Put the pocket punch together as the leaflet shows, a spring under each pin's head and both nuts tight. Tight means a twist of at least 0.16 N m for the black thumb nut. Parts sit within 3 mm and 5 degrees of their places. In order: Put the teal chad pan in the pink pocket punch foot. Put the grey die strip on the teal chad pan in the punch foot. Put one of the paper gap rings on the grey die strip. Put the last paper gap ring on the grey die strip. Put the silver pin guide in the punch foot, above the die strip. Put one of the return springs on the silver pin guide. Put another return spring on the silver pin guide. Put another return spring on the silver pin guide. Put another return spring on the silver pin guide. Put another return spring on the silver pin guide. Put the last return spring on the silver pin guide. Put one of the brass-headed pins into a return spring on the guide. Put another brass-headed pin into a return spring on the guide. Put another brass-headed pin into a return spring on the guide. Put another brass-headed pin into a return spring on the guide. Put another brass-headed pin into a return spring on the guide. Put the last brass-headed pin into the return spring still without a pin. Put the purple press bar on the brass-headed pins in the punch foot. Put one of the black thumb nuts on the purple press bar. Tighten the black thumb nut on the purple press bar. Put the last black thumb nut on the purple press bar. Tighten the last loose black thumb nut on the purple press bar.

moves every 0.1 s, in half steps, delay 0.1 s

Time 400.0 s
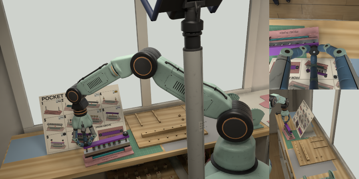C523 R431672505499600500407499535022t500481646i517509646m484508646e507574480

R498500499499608502500
R500500500500606500500
R500500500498606499500
R498500499498608499500
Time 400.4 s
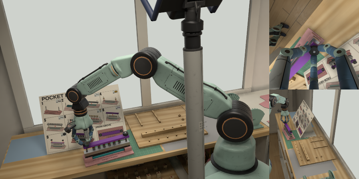C523 R431672505499600500462500592022t500481646i517509646m484508646e507574480

R499500502500608500500
R499500502500606500500
R500500500499608502500i490494495m510497496
R500500500499608502500
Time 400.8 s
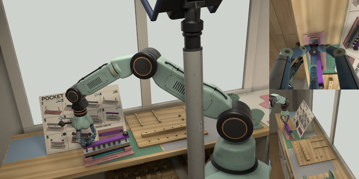C523 R431672505499600500541500591022t500481646i517509646m484508646e506574480

R499500502498608499500
R499500502498606499500
R499500502500608500500
R500500500500602500500
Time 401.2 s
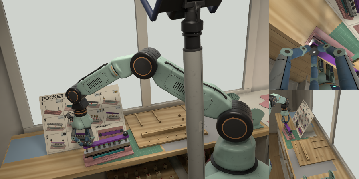C523 R431672505499600500595501532022t500481646i517509646m484509646e507574480

R500500500500562500500
hold
R502500501500502500500
hold
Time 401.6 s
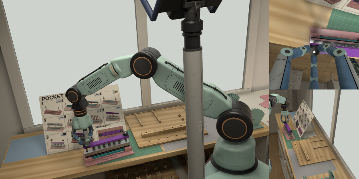C523 R431672505499600500600501494022t500481646i517509646m484509646e507574480

Rt500506498i492496496m507497497
R499500502500498500500t500502499i497499499m502499499
R499502502500490500500t500499500i501501500m499501500
R501502503500454500500t500497500i503501500m498502500
R501502503500416500500i502501500
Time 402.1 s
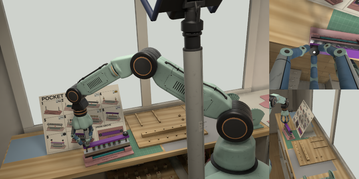C523 R431672505499600500600501502025t500480646i518510647m482510646e507574480

R500500500502400501500
R500500500502398501500t500501500
R500500500500398500500t500499500i501501500m499500500
R500500500500398500500
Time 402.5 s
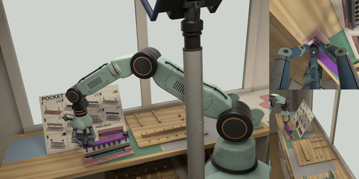C523 R431672505499600500572501569028t500478646i520510647m482511646e507574480

R500500500502396501500t500499500
R500500500502396501500m499501500
R500500500503398499500
R500500500501398498500
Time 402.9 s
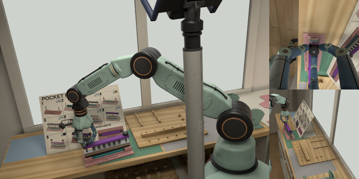C523 R431672505499600500502500600030t500477646i520511647m480511646e507574480

R498500499500396500500
R500500500500398500500
R500500500502396501500
R500500500502398501500
